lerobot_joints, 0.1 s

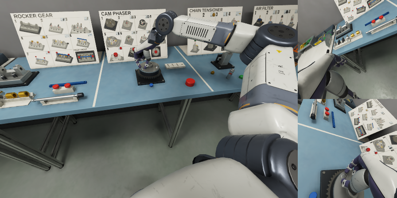R joints 118 60 -109 95 105 -57 -3, 592 -282 84, 0 -1 -100, 81 58 -1, 8, tips 15 31 124, 16 63 126, 6 45 72, -10 40 65, -21 39 59. L joints 89 92 -50 123 92 -91 32, 399 400 164, 0 0 -100, -100 0 0, 96, tips 15 12 123, 21 -106 124, 4 -106 125, -13 -107 122, -28 -104 102. Torso joints 492. Base. Head -31 46. Camera 119 -41 385, 60 -35 -72, -51 -86 0
{"right_j1.pos": 117.5, "right_j2.pos": 60.1, "right_j3.pos": -109.0, "right_j4.pos": 95.0, "right_j5.pos": 104.8, "right_j6.pos": -57.3, "right_j7.pos": -2.8, "right_grip.pos": 8, "right_thumb_x.pos": 14.7, "right_thumb_y.pos": 30.8, "right_thumb_z.pos": 123.9, "right_index_x.pos": 15.7, "right_index_y.pos": 63.1, "right_index_z.pos": 125.6, "right_middle_x.pos": 6.1, "right_middle_y.pos": 44.5, "right_middle_z.pos": 71.9, "right_ring_x.pos": -9.9, "right_ring_y.pos": 40.2, "right_ring_z.pos": 65.1, "right_little_x.pos": -21.2, "right_little_y.pos": 39.2, "right_little_z.pos": 59.0, "left_j1.pos": 88.8, "left_j2.pos": 92.3, "left_j3.pos": -50.0, "left_j4.pos": 123.3, "left_j5.pos": 92.2, "left_j6.pos": -90.8, "left_j7.pos": 31.6, "left_grip.pos": 100, "left_thumb_x.pos": 15.1, "left_thumb_y.pos": 12.0, "left_thumb_z.pos": 123.1, "left_index_x.pos": 21.1, "left_index_y.pos": -105.7, "left_index_z.pos": 124.2, "left_middle_x.pos": 4.0, "left_middle_y.pos": -106.2, "left_middle_z.pos": 125.3, "left_ring_x.pos": -12.5, "left_ring_y.pos": -106.9, "left_ring_z.pos": 121.5, "left_little_x.pos": -28.1, "left_little_y.pos": -104.4, "left_little_z.pos": 102.2, "t1.pos": 491.7, "forward.pos": 0.0, "left.pos": 0.0, "turn_left.pos": 0.0, "pan.pos": -30.5, "tilt.pos": 45.9}

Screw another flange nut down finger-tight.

{"right_j1.pos": 106.1, "right_j2.pos": 57.6, "right_j3.pos": -95.3, "right_j4.pos": 84.0, "right_j5.pos": 117.9, "right_j6.pos": -68.4, "right_j7.pos": -35.2, "right_grip.pos": 8, "right_thumb_x.pos": 14.5, "right_thumb_y.pos": 30.6, "right_thumb_z.pos": 123.9, "right_index_x.pos": 15.5, "right_index_y.pos": 62.9, "right_index_z.pos": 125.6, "right_middle_x.pos": 6.0, "right_middle_y.pos": 44.4, "right_middle_z.pos": 73.3, "right_ring_x.pos": -9.9, "right_ring_y.pos": 40.6, "right_ring_z.pos": 65.8, "right_little_x.pos": -20.7, "right_little_y.pos": 39.2, "right_little_z.pos": 59.1, "left_j1.pos": 88.8, "left_j2.pos": 92.4, "left_j3.pos": -50.0, "left_j4.pos": 123.2, "left_j5.pos": 92.3, "left_j6.pos": -90.8, "left_j7.pos": 31.5, "left_grip.pos": 100, "left_thumb_x.pos": 15.1, "left_thumb_y.pos": 12.0, "left_thumb_z.pos": 123.1, "left_index_x.pos": 21.1, "left_index_y.pos": -105.7, "left_index_z.pos": 124.2, "left_middle_x.pos": 4.0, "left_middle_y.pos": -106.2, "left_middle_z.pos": 125.3, "left_ring_x.pos": -12.5, "left_ring_y.pos": -106.9, "left_ring_z.pos": 121.5, "left_little_x.pos": -28.1, "left_little_y.pos": -104.4, "left_little_z.pos": 102.2, "t1.pos": 491.5, "forward.pos": 0.0, "left.pos": 0.0, "turn_left.pos": 0.0, "pan.pos": -30.5, "tilt.pos": 45.9}
